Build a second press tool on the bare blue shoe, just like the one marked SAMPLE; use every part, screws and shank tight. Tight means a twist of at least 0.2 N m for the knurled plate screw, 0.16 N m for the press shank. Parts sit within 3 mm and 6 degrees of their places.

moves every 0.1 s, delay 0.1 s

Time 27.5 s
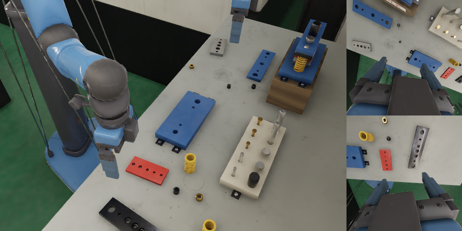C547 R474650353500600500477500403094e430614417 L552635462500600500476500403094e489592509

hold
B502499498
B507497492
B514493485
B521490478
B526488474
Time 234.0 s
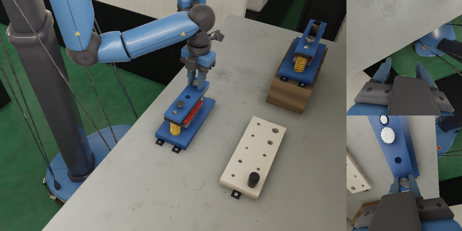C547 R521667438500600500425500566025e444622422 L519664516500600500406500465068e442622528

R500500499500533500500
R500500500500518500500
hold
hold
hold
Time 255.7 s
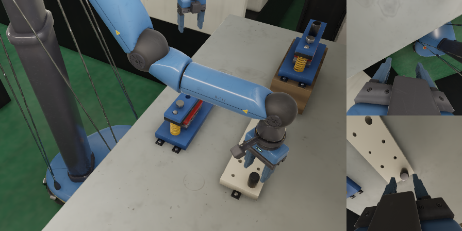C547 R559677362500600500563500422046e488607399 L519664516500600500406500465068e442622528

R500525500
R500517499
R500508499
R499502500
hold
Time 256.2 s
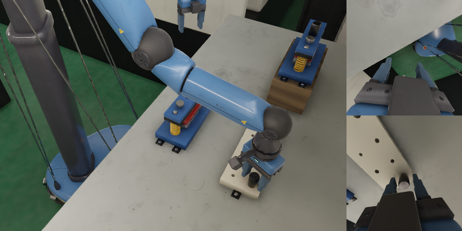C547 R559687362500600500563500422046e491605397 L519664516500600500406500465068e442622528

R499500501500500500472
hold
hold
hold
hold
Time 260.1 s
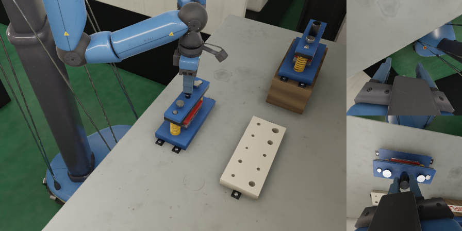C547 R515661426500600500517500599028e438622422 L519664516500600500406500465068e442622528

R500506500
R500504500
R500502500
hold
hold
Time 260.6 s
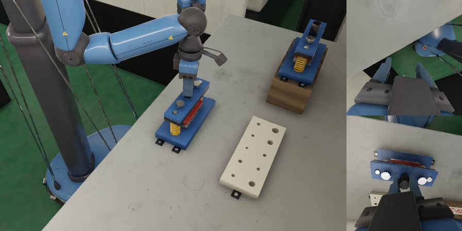C547 R515664426500600500517500599028e437622421 L519664516500600500406500465068e442622528

R500501500500512500500
R500501500500527500500
R500501500500542500500
R500501500500553500500
R500501500500558500500
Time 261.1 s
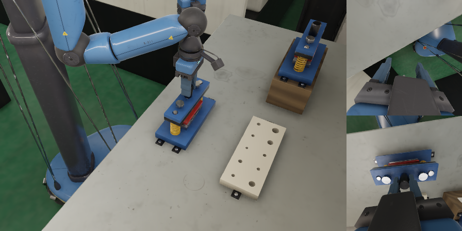C547 R515664426500600500551500586028e437622421 L519664516500600500406500465068e442622528

R500501500500560500500
R500501500500560500500
R500501500500560500500
R500501500500560500500
R500501500500560500500
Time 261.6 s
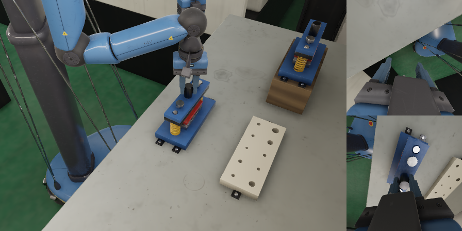C547 R515664426500600500600500493028e437622422 L519664516500600500406500465068e442622528

R500501500500560500500
R500501500499560500500
R500501500499560500500
R500501500500560500500
R500500500500559500500
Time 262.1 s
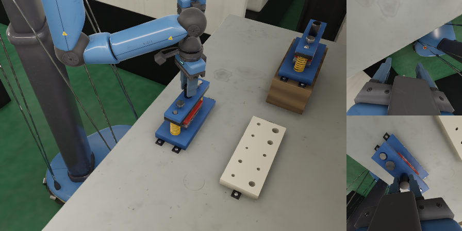C547 R515664426500600500536500407028e437622421 L519664516500600500406500465068e442622528

R500500500500559500500
R500500500500560500500
R500500500500560500500
R500500500500559500500
R500500500500559500500
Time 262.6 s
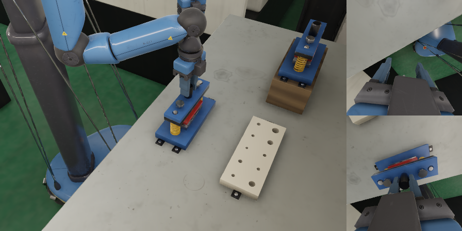C547 R515664426500600500432500427028e437622421 L519664516500600500406500465068e442622528

R500500500500559500500
R500500500500559500500
R500500500500559500500
R500500500500559500500
R500500500500560500500
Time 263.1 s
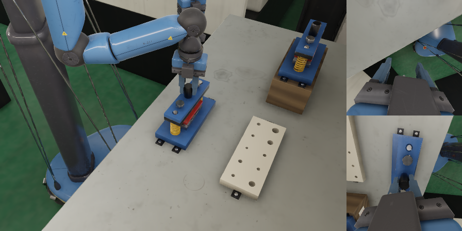C547 R515664426500600500404500530028e437622421 L519664516500600500406500465068e442622528

R500500500500557500514
R500500500500546500508
R500500500500532500500
R500500500500506500500
R500500500500480500500
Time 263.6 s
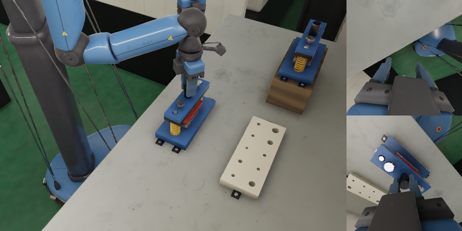C547 R515664426500600500461500592028e437622421 L519664516500600500406500465068e442622528

R500500500500460500500
R500500500500447500500
R500500500500442500500
R500500500500441500500
R500500500500441500500
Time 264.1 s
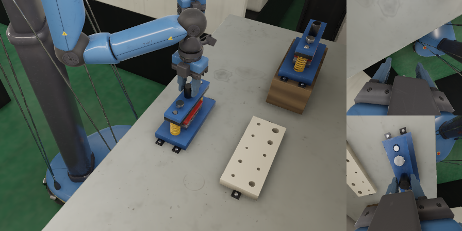C547 R515664426500600500411500545036e437622421 L519664516500600500406500465068e442622528

R500500500500441500500
R500500500500441501500
R499500500500441501500
R500499500500441500500
R500499500500441500500
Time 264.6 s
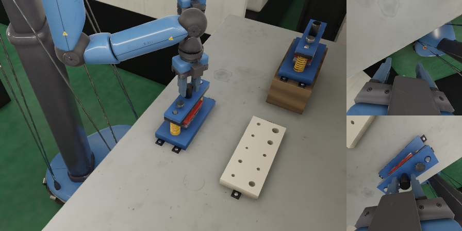C547 R515664426500600500420500440036e437622421 L519664516500600500406500465068e442622528

R500500500500441500500
R500500500500440500500
R499500500500440500500
R500500500500441500500
R500500500500441500500
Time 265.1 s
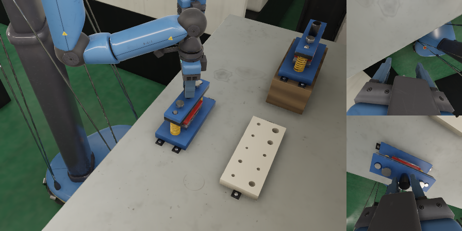C547 R515664426500600500520500402036e437622421 L519664516500600500406500465068e442622528

R500499500500441500500
R500499500500441500500
R500500500500441500500
R500500500500441500500
R500500500500441500500
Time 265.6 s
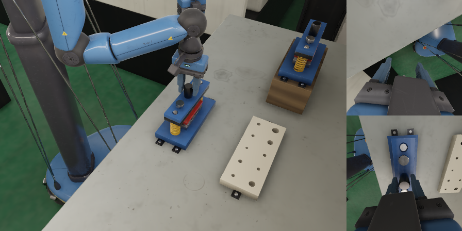C547 R515664426500600500594500465036e437622421 L519664516500600500406500465068e442622528

R500500500500441500500
R500500500500443500482
R500499500500454500500
R499499500500469500500
R499500500500494500500
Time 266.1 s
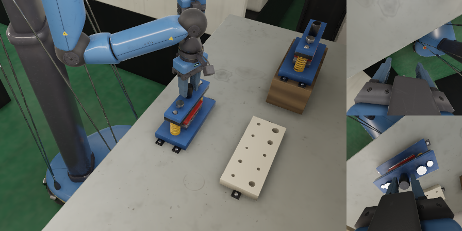C547 R515664426500600500570500571036e437622422 L519664516500600500406500465068e442622528

R500500500500520500500
R500500500500541500500
R500500500500553500500
R500500500500558500500
R500500500500559500500
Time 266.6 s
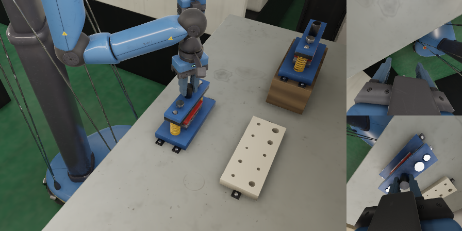C547 R515664426500600500593500536027e437622422 L519664516500600500406500465068e442622528

R500500500500559500500
R500500500500559500500
R500500500500559500500
R500500500500559500500
R500500500500559500500
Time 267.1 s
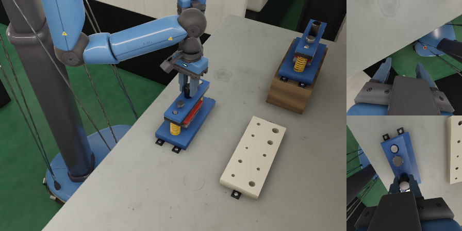C547 R515664426500600500573500431027e437622422 L519664516500600500406500465068e442622528

R500500500500560500500
R500500500500560500500
R500500500500559501500
R500500500500559501500
R500500500500559500500
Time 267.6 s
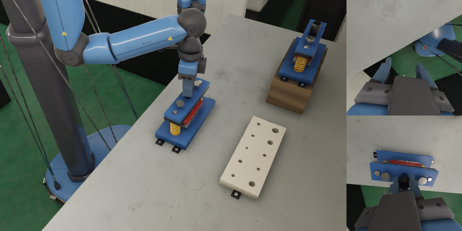C547 R515664426500600500470500405027e437622421 L519664516500600500406500465068e442622528

R500500500500559500500
R500500500500559501500
R500500500500559500500
R500500500500559500500
R500500500500559500500
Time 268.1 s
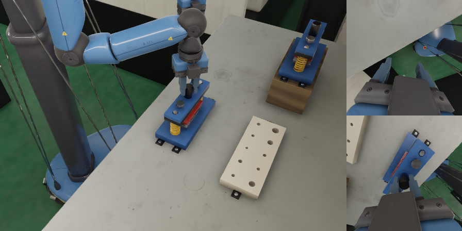C547 R515664426500600500401500486027e437622421 L519664516500600500406500465068e442622528

R500500500500559500500
R500500500500559500500
R500500500500557500515
R500500500500547500508
R500500500500534500500
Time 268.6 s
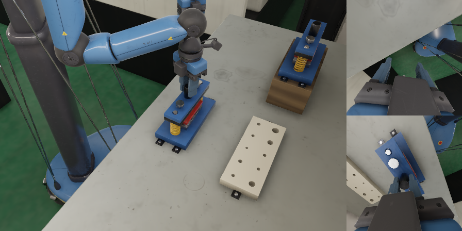C547 R515664426500600500443500582027e437622421 L519664516500600500406500465068e442622528

R500500500500518500500
R500500500500506500500
hold
hold
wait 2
R500500500500487500500
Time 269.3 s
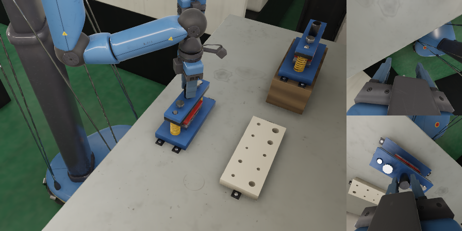C547 R515665426500600500472500596035e437622421 L519664516500600500406500465068e442622528

R500500500500473500500
R500500500500459500500
R500500500500447500500
R500500500500442500500
R500499500501441500500
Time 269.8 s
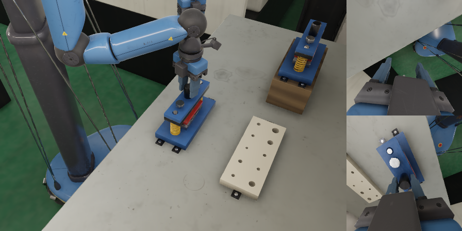C547 R515665426500600500423500564035e437622421 L519664516500600500406500465068e442622528

R500499500501441500500
R500500500500441500500
R500500500500441500500
R499500500500441500500
R500500500500441500500
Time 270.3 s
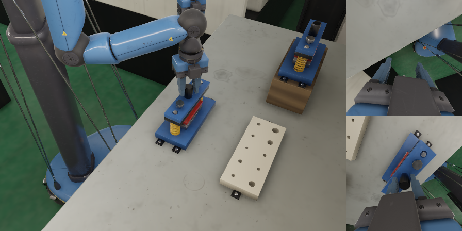C547 R515665426500600500409500459035e437622421 L519664516500600500406500465068e442622528

R500500500500441500500
R500499500500441500500
R500499500500441500500
R500500500500441500500
R500500500500441500500
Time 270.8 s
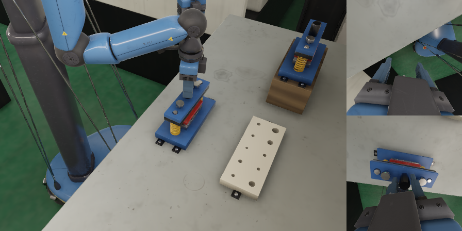C547 R515665426500600500498500400035e437622421 L519664516500600500406500465068e442622528

R500500500500441500500
R500500500500441500500
R499500500500440500500
R499499500500441500500
R500499500500441500500
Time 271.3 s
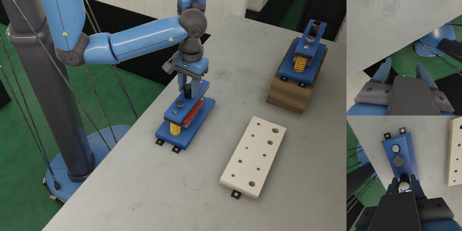C547 R515665426500600500589500455035e437622422 L519664516500600500406500465068e442622528

R500500500500441500500
R500500500500441500500
R500500500500443500483
R500500500500453500500
R500500500500468500500
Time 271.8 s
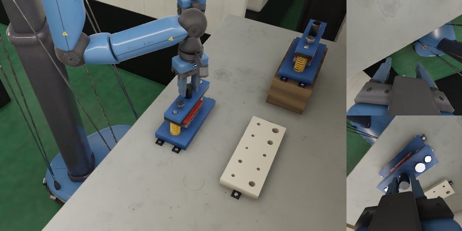C547 R515665426500600500580500559035e437622421 L519664516500600500406500465068e442622528

R500500500500494500500
R500500500500520500500
R500500500500541500500
R500500500500553499500
R500500500500558499500
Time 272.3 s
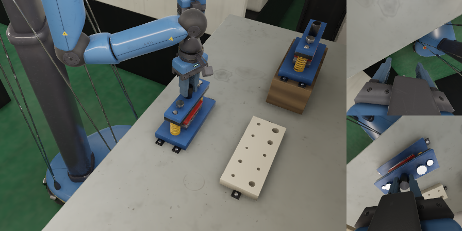C547 R515665426499600500578501563027e437622421 L519664516500600500406500465068e442622528

R500500500500559500500
R500500500500559500500
R500500500500560500500
R500500500500560500500
R500500500500559500500
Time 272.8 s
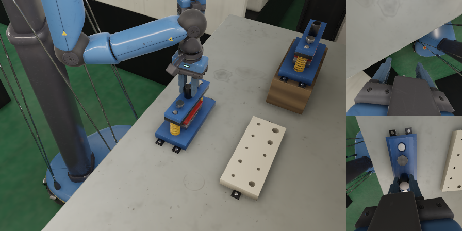C547 R515665426500600500586500449027e437622422 L519664516500600500406500465068e442622528

R500500500500559500500
R500500500500559500500
R500500500500559500500
R500500500500559500500
R500500500500559500500
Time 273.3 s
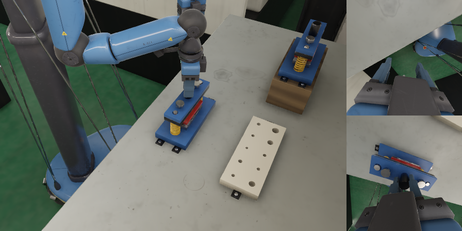C547 R515665426500600500492500400027e437622422 L519664516500600500406500465068e442622528

R500500500500560500500
R500500500500560500500
R500500500500559500500
R500500500500559500500
R500500500500559500500
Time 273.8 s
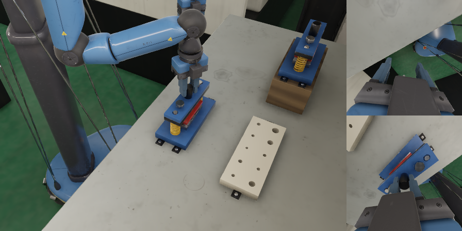C547 R515665426500600500407500464027e437622421 L519664516500600500406500465068e442622528

R500500500500559500500
R500500500500559500500
R500500500500559500500
R500500500500557500514
R500500500500547500508
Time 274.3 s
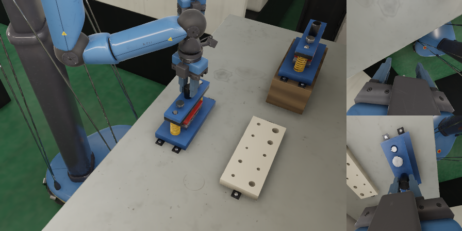C547 R515665426500600500427500568027e437622421 L519664516500600500406500465068e442622528

R500500500500532500500
R500500500500506500500
R500499500500480500500
R500499500500459500500
R500500500500447500500
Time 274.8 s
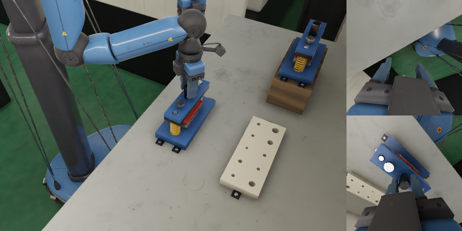C547 R515665426500600500454500589035e437622421 L519664516500600500406500465068e442622528

R500500500500442500500
R500500500500441500500
R500500500500441500500
R499500500500441501500
R499499500500441501500
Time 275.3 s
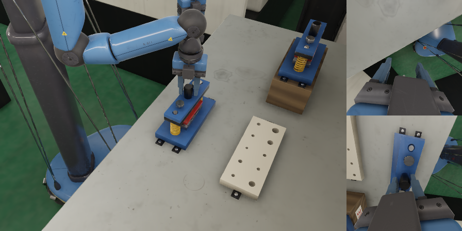C547 R515665426500600500401500514035e437622421 L519664516500600500406500465068e442622528

R500499500500441500500
R500500500500440500500
R500500500500441500500
R500500500500441500500
R500500500500441500500
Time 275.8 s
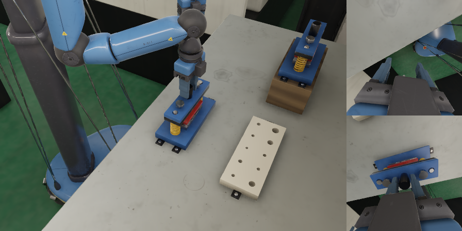C547 R515665426500600500455500411035e437622421 L519664516500600500406500465068e442622528

R500500500500441500500
R500499500500441500500
R500499500500441500500
R500500500500441500500
R500500500500440500500
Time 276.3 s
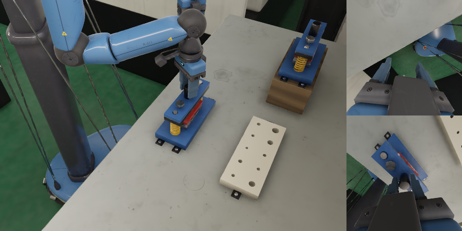C547 R515665426500600500560500420035e437622421 L519664516500600500406500465068e442622528

R500500500500440500500
R500500500500441500500
R500500500500441500500
R500499500500441500500
R500499500500443500483
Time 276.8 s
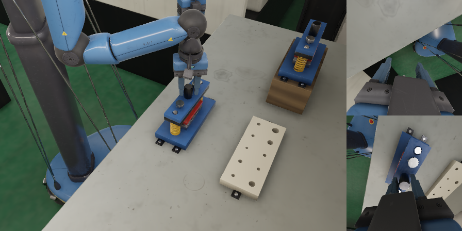C547 R515665426500600500598500520035e437622422 L519664516500600500406500465068e442622528

R500500500500454500500
R500500500500467500500
R500500500500482500500
hold
hold
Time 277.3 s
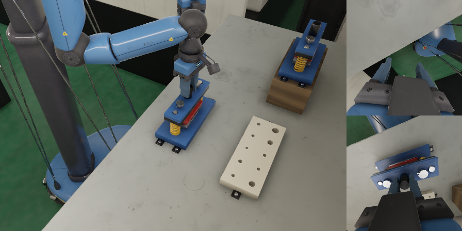C547 R515665426499600500558500581028e437622422 L519664516500600500406500465068e442622528

hold
hold
R500500500500512499500
R500500500500527499500
R500500500500542500500
R500500500500553500500
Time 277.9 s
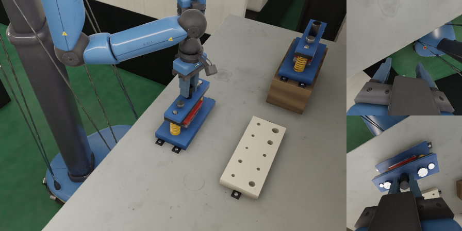C547 R515665426500600500573500569027e437622421 L519664516500600500406500465068e442622528

R500500500500558500500
R500500500500559500500
R500500500500559500500
R500500500500559500500
R500500500500559500500
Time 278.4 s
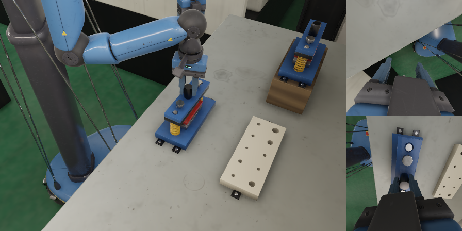C547 R515665426500600500595500469027e437622421 L519664516500600500406500465068e442622528

R500500500500559500500
R500500500500559500500
R500500500500559500500
R500500500500559500500
R500500500500559500500
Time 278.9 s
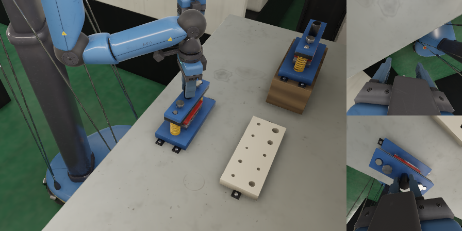C547 R515665426500600500514500401027e436622421 L519664516500600500406500465068e442622528

R500500500500559500500
R500500500500559500500
R500500500500559500500
R500500500500559500500
R500500500500559500500
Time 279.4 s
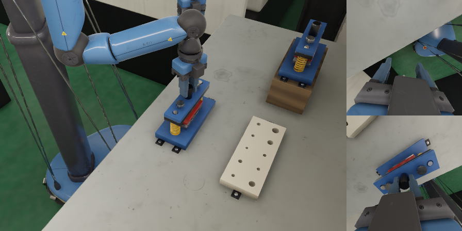C547 R515665427500600500417500444027e436622421 L519664516500600500406500465068e442622528

R500500500500559500500
R500500500500559500500
R500500500500560500500
R500500500500559500500
R500500500500557500514
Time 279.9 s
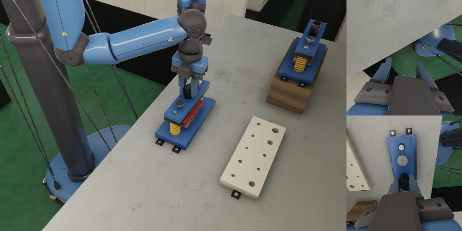C547 R515665427500600500414500551027e437622421 L519664516500600500406500465068e442622528

R500500500500547500508
R500500500500532500500
R500500500500506500500
R500500500500481500500
R500500500500460500500
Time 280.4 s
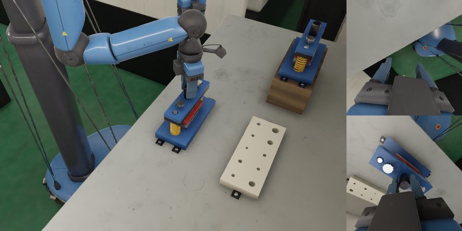C547 R515665426500600500467500594034e437622421 L519664516500600500406500465068e442622528

R500499500500448500500
R499499500500443500500
R500500500500442500500
R500500500500442500500
R500500500500442500500
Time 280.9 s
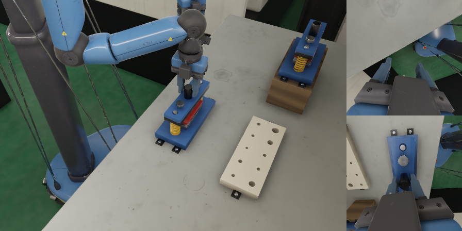C547 R515665426500600500404500526035e437622421 L519664516500600500406500465068e442622528

R500500500500442500500
R500500500500442501500
R499500500500442501500
R500499500500442500500
R500499500500442500500
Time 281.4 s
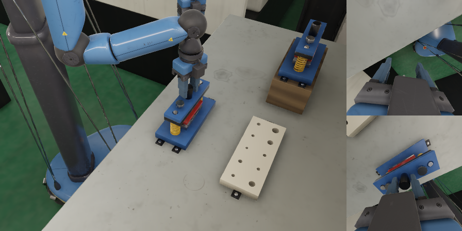C547 R515665426500600500433500426035e437622421 L519664516500600500406500465068e442622528

R500500500500442500500
R500500500500443500500
R500500500500443500500
R500500500500442500500
R500500500500442500500
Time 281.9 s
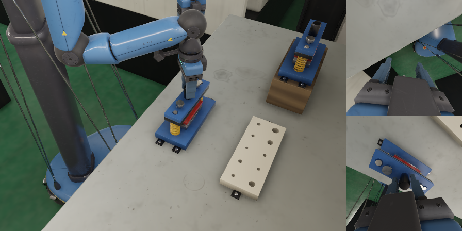C547 R515665427500600500535500406035e437622421 L519664516500600500406500465068e442622528

R499499500500442500500
R499499500500442500500
R500500500500442500500
R500500500500444500482
R500500500500454500500
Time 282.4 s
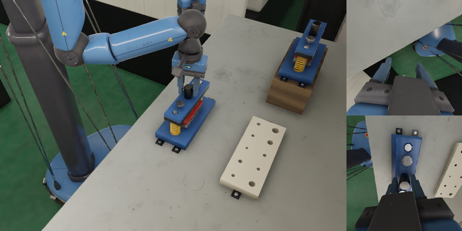C547 R515665427500600500599500488035e437622421 L519664516500600500406500465068e442622528

R500500500500470500500
R500500500500495500500
R500499500500518500500
R500499500500538500500
R500500500500550500500
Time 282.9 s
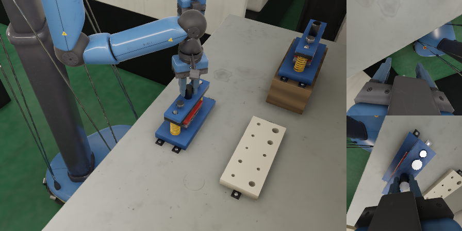C547 R515665427500600500598500522027e437622421 L519664516500600500406500465068e442622528

R500500500500555500500
R500500500500555500500
R500499500500555500500
R500499500500556500500
R500499500500556500500
